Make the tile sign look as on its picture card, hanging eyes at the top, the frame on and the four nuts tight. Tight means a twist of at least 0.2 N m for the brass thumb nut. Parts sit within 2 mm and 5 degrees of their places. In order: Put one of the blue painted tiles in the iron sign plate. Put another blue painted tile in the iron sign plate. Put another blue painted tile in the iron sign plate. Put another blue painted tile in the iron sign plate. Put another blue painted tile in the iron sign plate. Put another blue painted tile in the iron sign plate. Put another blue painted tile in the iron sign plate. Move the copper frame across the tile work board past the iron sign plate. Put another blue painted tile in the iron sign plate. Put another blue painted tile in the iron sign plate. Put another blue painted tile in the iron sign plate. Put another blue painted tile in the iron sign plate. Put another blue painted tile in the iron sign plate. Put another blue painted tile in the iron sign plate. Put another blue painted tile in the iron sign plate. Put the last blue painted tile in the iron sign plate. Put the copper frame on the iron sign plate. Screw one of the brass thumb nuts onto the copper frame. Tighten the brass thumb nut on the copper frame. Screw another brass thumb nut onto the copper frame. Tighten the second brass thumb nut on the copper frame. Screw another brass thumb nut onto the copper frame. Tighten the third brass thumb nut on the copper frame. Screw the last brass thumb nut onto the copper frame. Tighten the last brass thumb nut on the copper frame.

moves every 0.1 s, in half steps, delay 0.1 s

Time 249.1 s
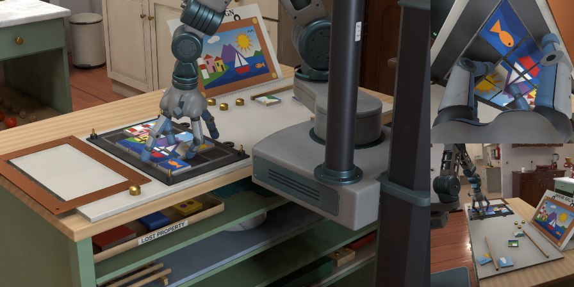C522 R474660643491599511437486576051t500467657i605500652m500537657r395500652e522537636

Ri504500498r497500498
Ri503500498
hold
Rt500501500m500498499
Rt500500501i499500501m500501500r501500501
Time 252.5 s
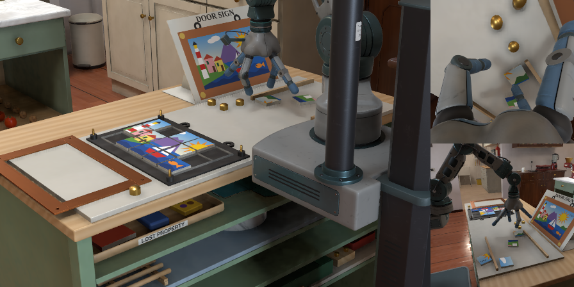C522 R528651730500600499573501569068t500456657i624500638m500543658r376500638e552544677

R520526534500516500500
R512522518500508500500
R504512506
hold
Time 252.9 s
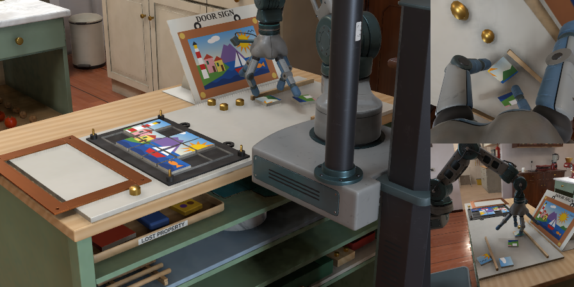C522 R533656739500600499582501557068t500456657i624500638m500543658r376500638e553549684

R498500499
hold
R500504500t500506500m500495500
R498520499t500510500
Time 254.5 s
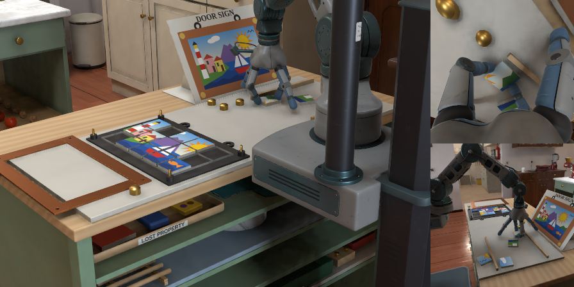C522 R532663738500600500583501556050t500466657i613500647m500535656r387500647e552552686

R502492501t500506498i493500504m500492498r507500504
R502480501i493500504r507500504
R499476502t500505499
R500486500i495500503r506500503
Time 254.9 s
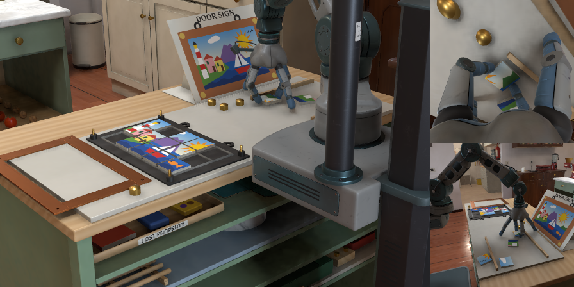C522 R533661738500600500583500556050t500466656i605500652m500536657r395500652e552551685

Ri496500502
Rr504500502
Rr503500501
R498496499500498500500i498500501m500492498
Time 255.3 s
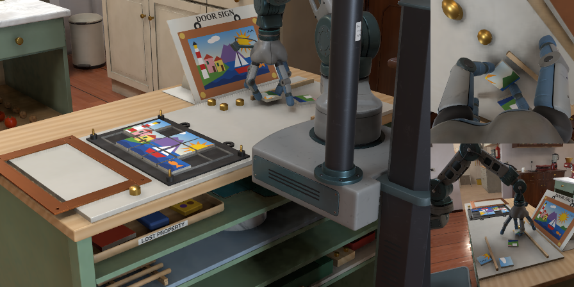C522 R533659738500600500583500556050t500466657i599500655m500536657r401500655e552550685

R497480492500492500500
R492462484500484500500
R484460465499470502500e509472467
R475468446497454501500e510472461
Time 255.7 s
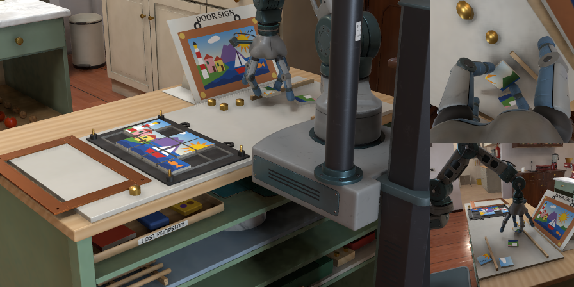C522 R531654736500600500578500563050t500466657i598500656m500536657r403500656e553548682

R466482425497436501500
R456492408498420504500
R452498396498410506500
R450500391498406506500
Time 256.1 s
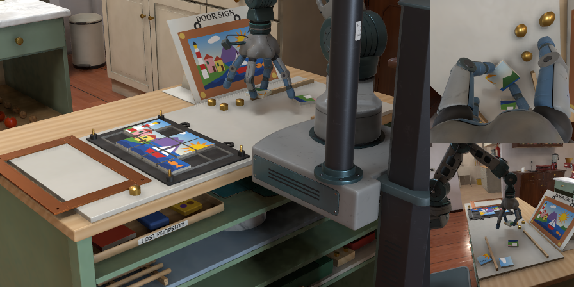C522 R524651720498600499538502593050t500466657i598500656m500536657r403500656e554542673

R451500389500406506500
R448500390500406506500
R450500391500406506500
R450500391500404506500
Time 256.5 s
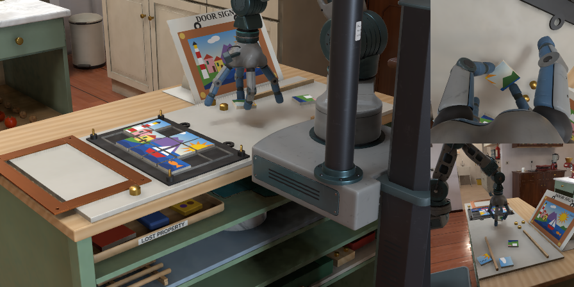C522 R513651697495600497470502595050t500466657i598500656m500536657r403500656e552536662

R447498392501404507500
R449498392503404508500
R452500391503406508500
R451500389502406510500
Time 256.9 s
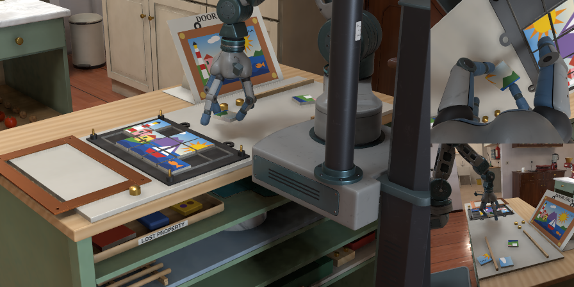C522 R502651674493600495415497553050t500466657i598500656m500536657r403500656e550534653

R451500389502406510500
R452500391502406510500
R453500394504410510500e477504471
R457502400505416509500
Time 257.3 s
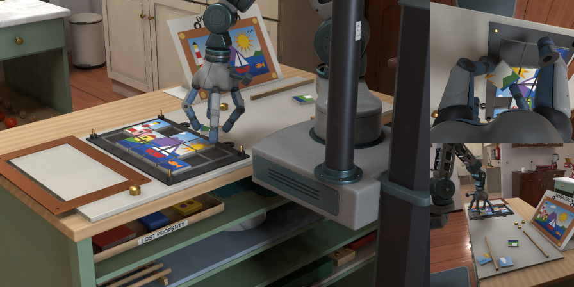C522 R491651651491599492401490487050t500466657i598500656m500536657r403500656e545532646

R465500416505428509500
R468502435503442508500
R479512457502462505500
R489520474501478503500
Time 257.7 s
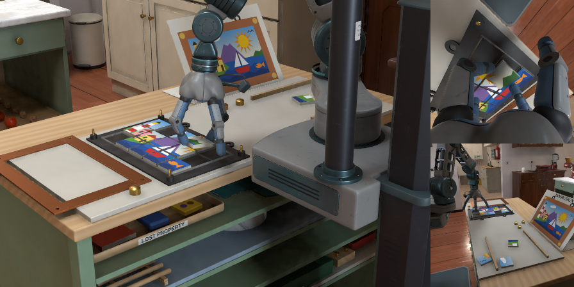C522 R484652634489599491420486442050t500466657i598500656m500536657r403500656e540533641

R495520487499490502500
R497516497
hold
hold
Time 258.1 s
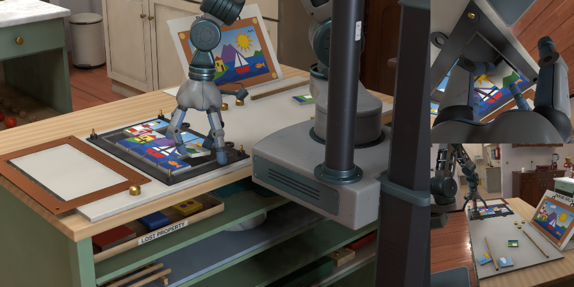C522 R483656632489599490424485437050t500466657i598500656m500536657r403500656e535535639

hold
R504512502t500504499m500493498
R505524504i502500499m500494498r498500499
R502524505500502500500t500503499i504500498m500495498r496500498
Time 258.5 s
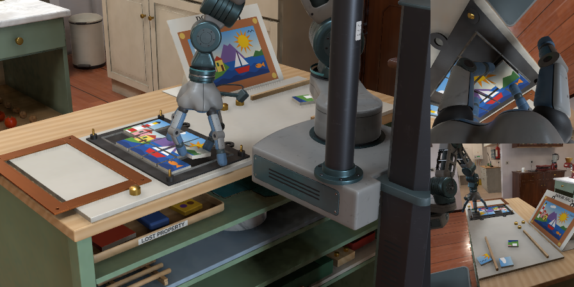C522 R483657632489599490424485437051t500466657i598500656m500536657r403500656e534535640

R501516503i506500497m500495499r494500497
R500510500t500502499i506500496m500496499r493500497
R502508501i506500496r493500497
Ri505500497r494500497
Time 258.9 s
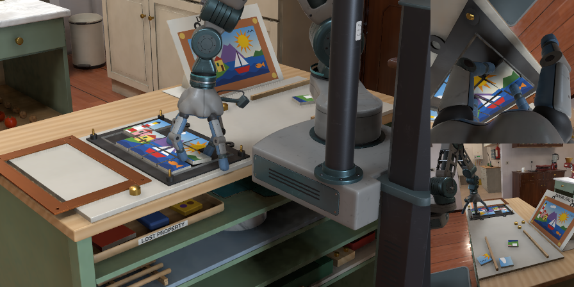C522 R483660633489599491423485438051t500467656i603500653m500537657r396500653e532536640

R500506500500500500500t500501500i505500498
Ri504500498r497500498
hold
Ri503500497r498500498
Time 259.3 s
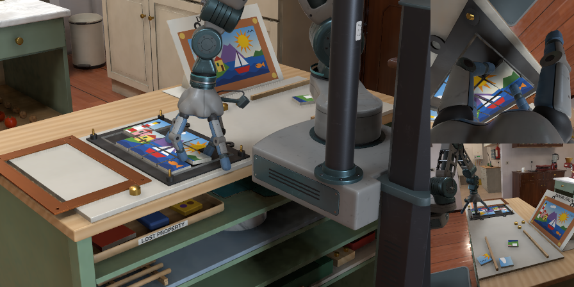C522 R483660633489599491423485438051t500467656i609500650m500537657r391500650e532536640

Ri501500499m500498499r499500500
Rt500501500i499500501m500501500r501500501
Rt500498500m500502500
Rt500495500m500504500
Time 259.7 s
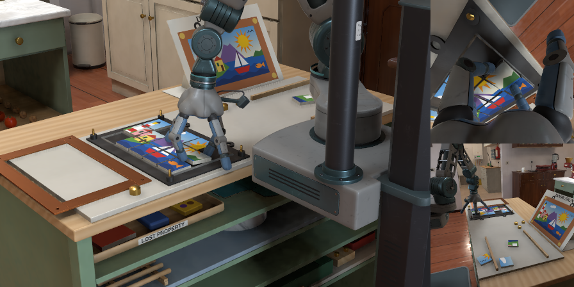C522 R484660633489599491423486438052t500467656i610500649m500538657r390500650e532536640

Rt500491501i504500498m500506501r496500497
Rt500489502i509500493m500507501r491500493
Rt500487503i510500493m500507501r490500492
Rt500486502i510500492m500503500r490500492
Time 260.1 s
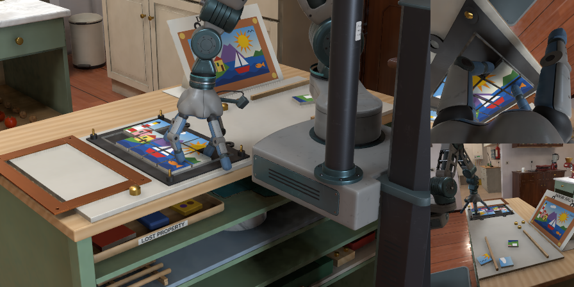C522 R483660632489599491423485437060t500464655i615500646m500543658r386500646e532536640

Rt500485503i506500495m500499500r492500494
Rt500485503i505500495
R505500504t500485503
R507490505t500484503r499500499
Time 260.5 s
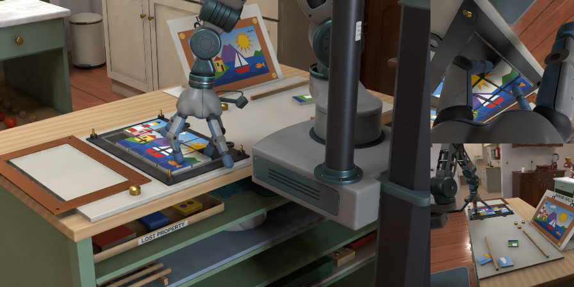C522 R483660632489599491423485437064t500460656i622500640m500544658r377500639e531536640

R510476506501504498500t500487502
R514462508505508493500t500495501
R525460517506518490500t500507499
R541470532505530487500t500510499
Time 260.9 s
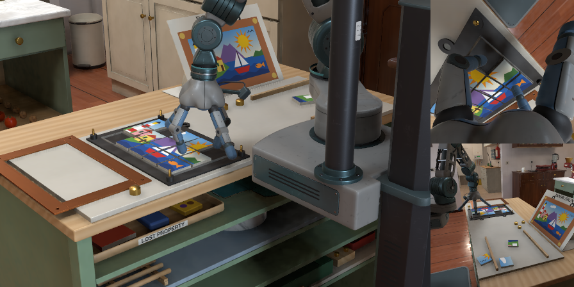C522 R485654634491599493420489441078t500446659i624500639m500543658r376500639e536534639

R563482548505544487500t500509499
R581494560507558488500
R595498568506568490500e571496512
R603500575502574494500
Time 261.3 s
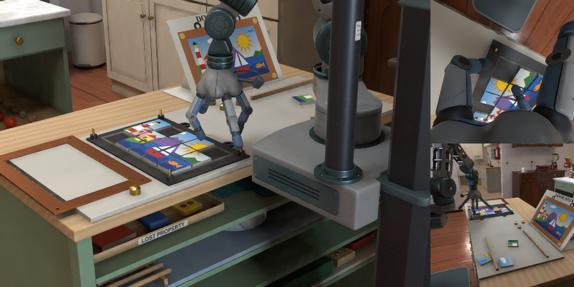C522 R500651645499600499404498472068t500456658i624500638m500543658r376500639e546531640

R608500579501576498500
R607500581500576500500
R607500581501576498500e582506501
R610500580501578498500e578510500
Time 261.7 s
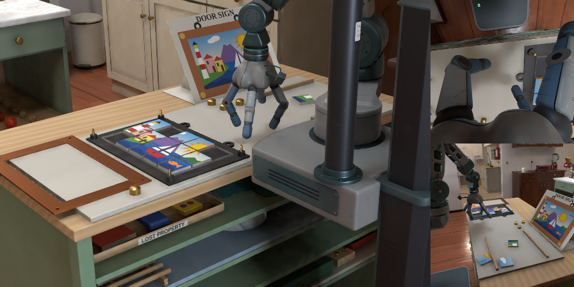C522 R522651661499600500404499527068t500456658i624500638m500543658r376500639e563530642

R612498579500578500500
R608498579500576500500
R607500581501576498500
R610502580501576498500
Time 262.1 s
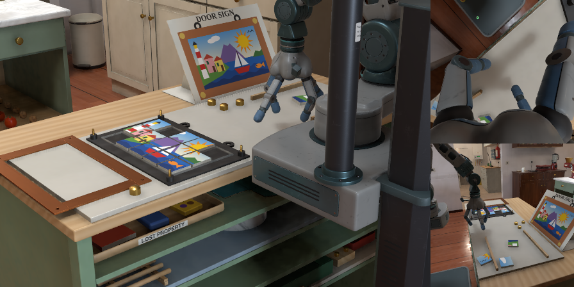C522 R545651678500600500433500574068t500456658i624500638m500543658r376500639e577532643

R610502580500576500500
R607500581500576500500
R607500581501576498500
R608500579501576498500
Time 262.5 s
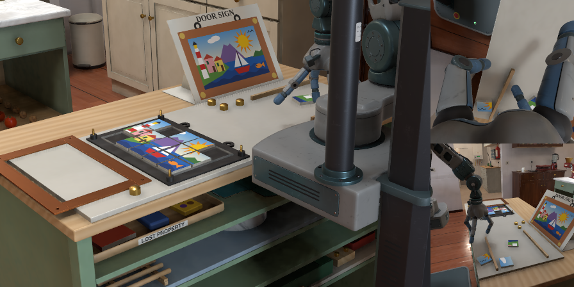C522 R568651695499600499483501598068t500456658i624500638m500543658r376500639e585533648

R606502578503576499500
R601502574503572499500e542524541
R590506565501564498500
R573512554501552498500
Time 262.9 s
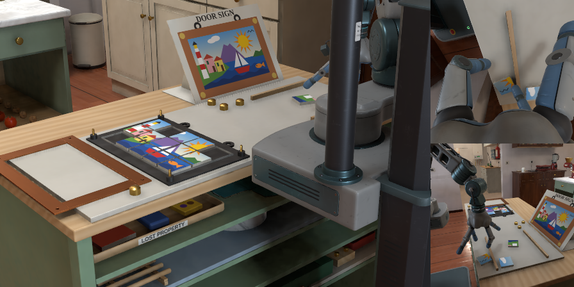C522 R590651710499600499536501593068t500456658i624500638m500543658r376500639e593537656

R552520541503538499500
R532524528503524499500
R518520514503512499500
R507512505
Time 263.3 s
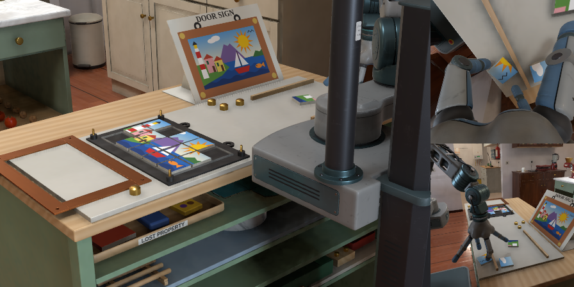C522 R600655718500600500558501581068t500456658i624500638m500543658r376500639e598542664

hold
R498500499500500500500
hold
hold
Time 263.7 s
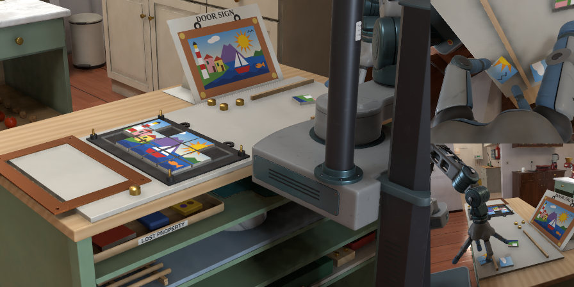C522 R601656718500600500559500581068t500456658i624500638m500543658r376500639e598542665

R498520499t500506500m500495500
R499538497500498500500
R499540497t500506500m500495500
R499528497t500506500m500495500
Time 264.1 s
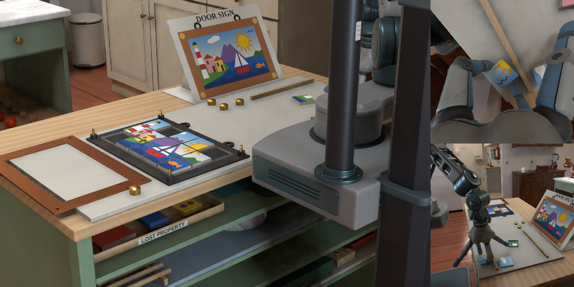C522 R600662718500600500558500581059t500461658i624500638m500540658r376500639e598544667

R499514497m500495500
hold
Rt500503499m500494499
Rt500508497i498500502m500488496r502500502
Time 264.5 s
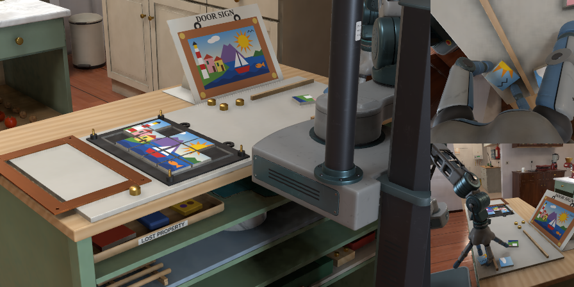C522 R600662718500600500558500581057t500463658i624500638m500539658r376500639e598545668

Rt500512496i494500505m500482494r506500505
R498512499i493500506r507500506
R498506499t500508498i493500506m500487496r507500506
R500504500i493500505m500488497r507500505
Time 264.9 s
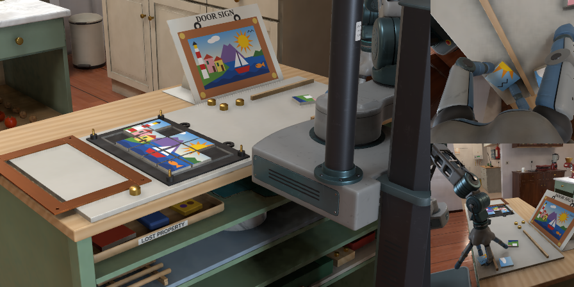C522 R600663718500600500558500581050t500466656i618500643m500536656r382500643e598545669

R500502500i493500505r507500505
R498500499i493500505r507500505
Ri493500505m500489497r507500505
R498492499i493500505r507500505
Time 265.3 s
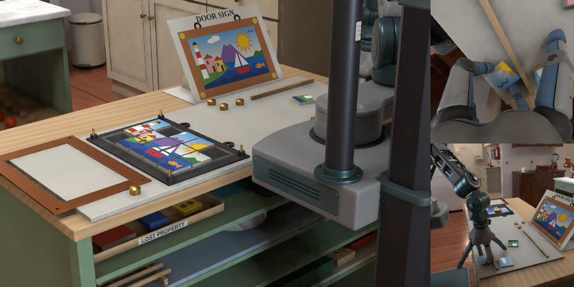C522 R600663718500600500558500581050t500466656i610500649m500536657r390500649e598545668

R499478497
R500476500t500506498i499500500r501500500
R500486500i503500498r497500498
R500496500
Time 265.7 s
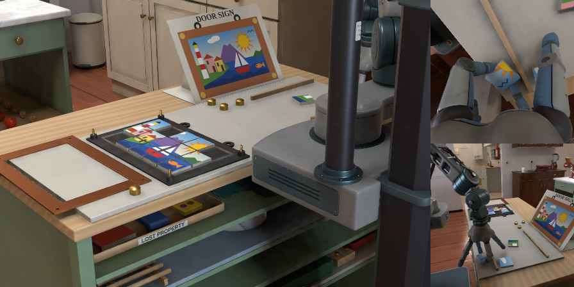C522 R600659718500600500558500581050t500467656i605500653m500536657r395500653e598543666

Ri498500501r502500501
Ri498500501r502500501
R500496500m500489497
R493480495i498500501m500490497r502500501
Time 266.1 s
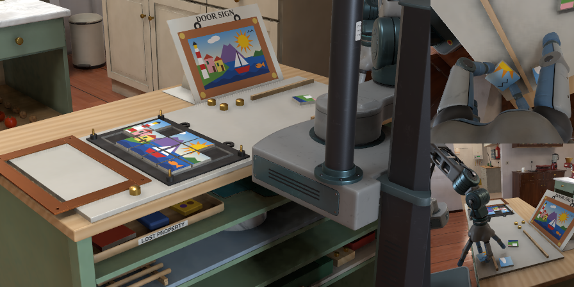C522 R600659718500600500558500581050t500467656i605500652m500536657r395500652e598543666

R482462486500502500500t500505499i497500501r503500501
R463460474m500491497
R445470460497504501500i497500502r503500502
R425484445497506503500i495500502r505500502
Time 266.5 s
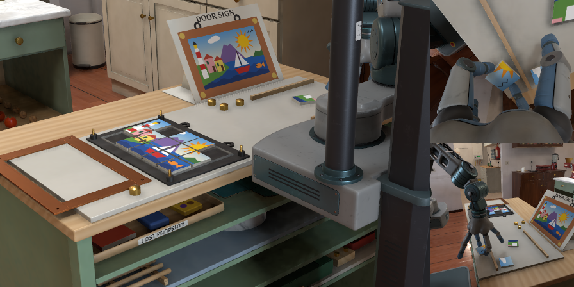C522 R595652714500600500559500581050t500466657i602500653m500536657r398500653e596539661

R410494435497506503500e473480461
R400500428497506503500i498500501m500492498r502500501
R398500423496508505500i498500501r502500501
R392500421496508505500
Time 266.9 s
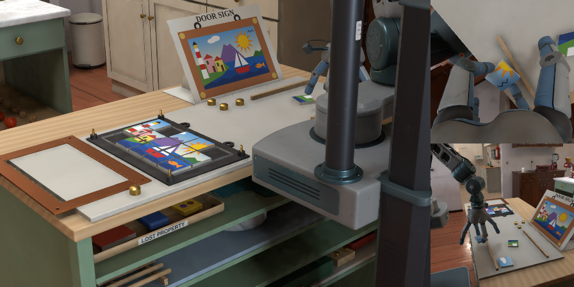C522 R576651700498600498563503578050t500466657i599500655m500536657r402500655e589535653

R392500421496506505500t500505499
R392500421496506505500e468494474
R391500423496508505500e472500478
R392500421494508504500e469502485
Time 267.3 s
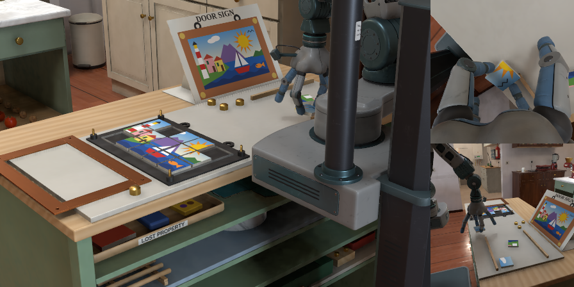C522 R553651684495600496567506574050t500466657i597500656m500536657r403500656e582531647

R390500420494506504500e466504488
R389500422496506505500e458504491
R393500423496508505500e453504494
R393500423496508505500e448504496
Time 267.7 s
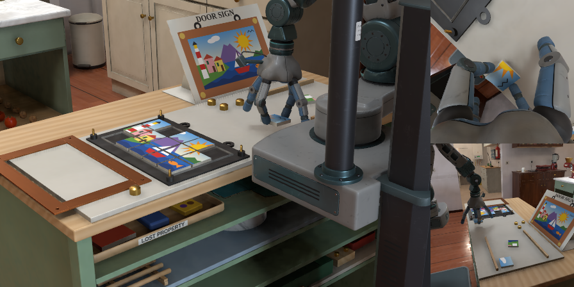C522 R530651667493600494571509570050t500466657i597500656m500536657r403500656e574532644

R396500422497508503500
R399498424497506503500
R404500428496506505500
R419500439496506505500
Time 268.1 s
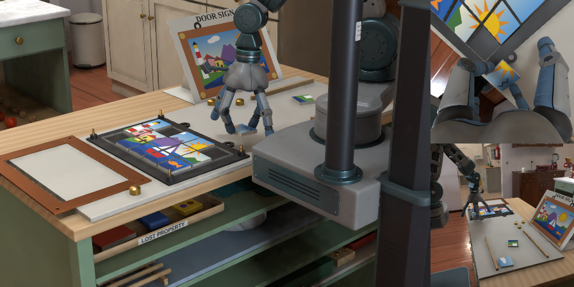C522 R508651651491599492574512566050t500466657i597500656m500536657r403500656e562533643

R436500450497504503500
R457510469
R473522482497502501500
R486522492
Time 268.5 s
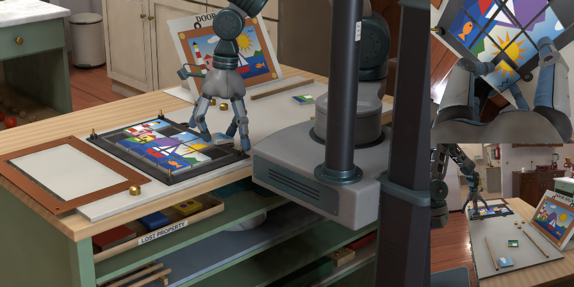C522 R496653642489599491576514563050t500466657i597500656m500536657r403500656e552534642

R496516498
hold
hold
hold
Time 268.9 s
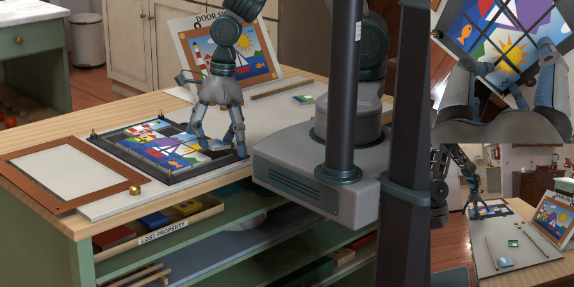C522 R495656641489599490576515563050t500466657i597500656m500536657r403500656e548536642

R499512502r499500500
R501524503i502500499m500493498r498500499
R499522502t500504499i504500498r496500498
R500514500i506500497m500494499r494500497
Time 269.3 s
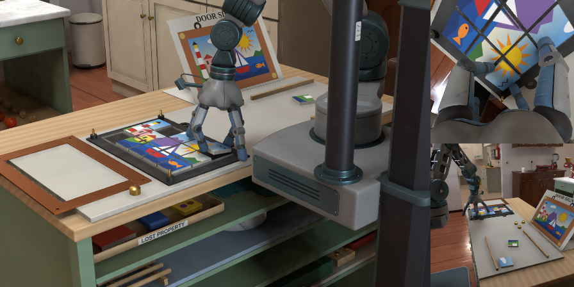C522 R495659642489599490576515563050t500466657i598500656m500536657r402500656e546537643

R500508500i507500496r494500496
R499508502t500503499i506500496m500495499r494500496
Ri506500497r495500497
Ri505500498r495500498
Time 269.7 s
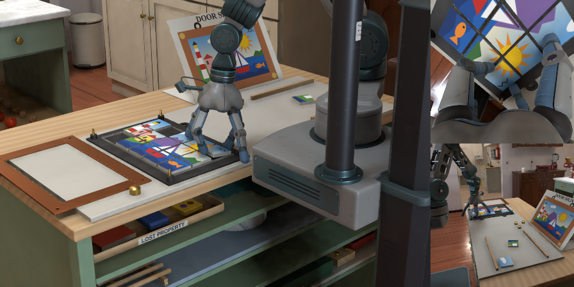C522 R495660642489599490576515563050t500466657i605500652m500535657r395500652e545538643

Ri504500498m500497500r496500498
hold
Ri504500497r497500498
R500506500t500502500i502500499m500498500r499500499
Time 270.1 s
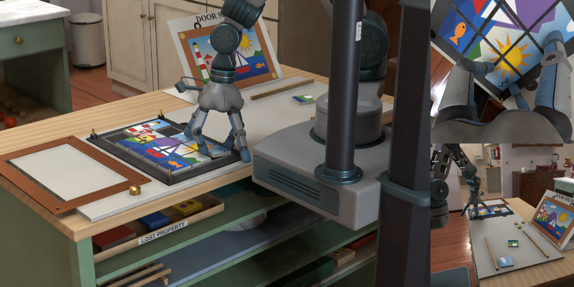C522 R495660642489599490576515563050t500466657i609500650m500535657r391500650e545538643

Rt500499500i499500501m500499500r501500501
Rt500498500m500502500
Rt500496500m500505500
Rt500491500i503500498m500509501r496500497
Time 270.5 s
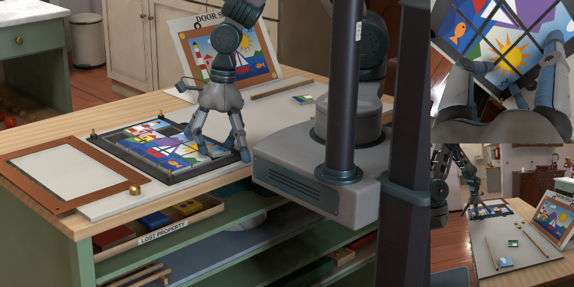C522 R495660642489599490576515563052t500464657i610500650m500535656r391500650e545538643

Rt500490500i508500494m500511501r491500493
Rt500491500m500513502r491500493
Rt500498500i507500495m500514502r490500492
R501498503t500502500i506500495m500515502r493500494
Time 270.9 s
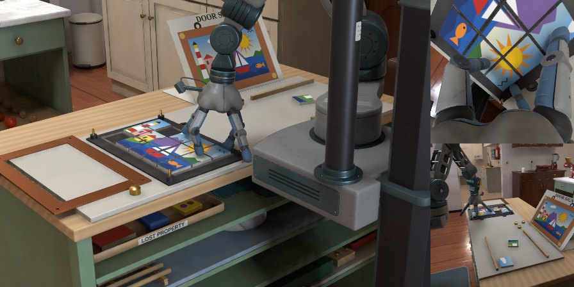C522 R495660642489599490576515563065t500454657i616500645m500537655r383500644e544538643

R503486503i506500495m500516503r495500495
R506472507503502499500i505500495m500514502r497500497
R510460508505504493500m500501501
R520462519506510490500i502500498m500493500
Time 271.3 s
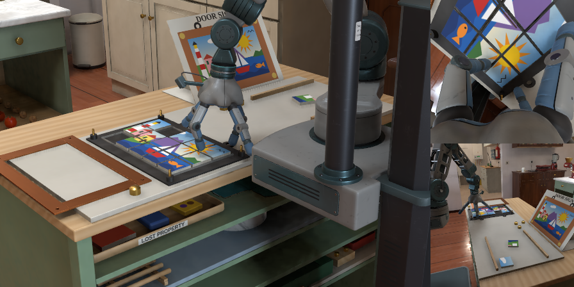C522 R496656643489599492577514562077t500456657i622500640m500553658r377500639e547536642

R532472537507518488500
R552486556507528488500i501500499m500494499
R571496570507536488500
R583500582506540490500
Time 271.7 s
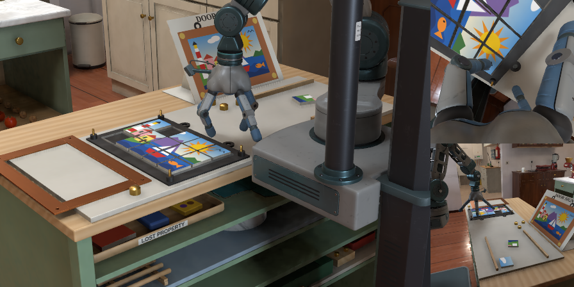C522 R504651652497600497586504550070t500456657i624500638m500545658r376500638e553534642

R588500591504544495500m500499500e554500511
R591500594501546498500e556502517
R596500594501546498500e553502518
R593500595501546498500
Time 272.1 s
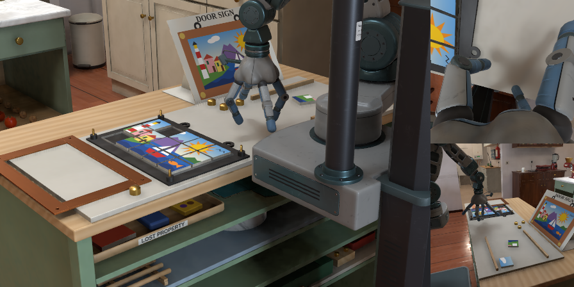C522 R523651670500600499598501520069t500456657i624500638m500544657r376500638e564533645

R594498593500546500500
R594498593502546501500
R594500593503546499500
R593500595501548498500
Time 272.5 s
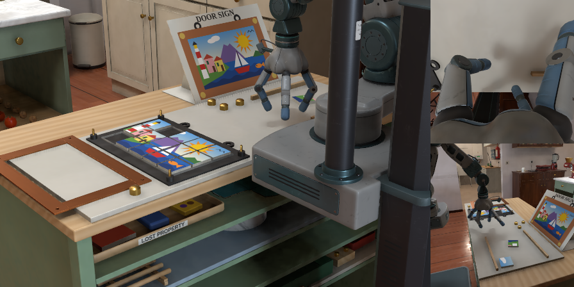C522 R543651690499600500599501487068t500456657i624500638m500544657r376500638e573534650

R593502595501548498500
R592502596503546499500
R590500596502546501500e536526545
R590500596500546500500e537530548
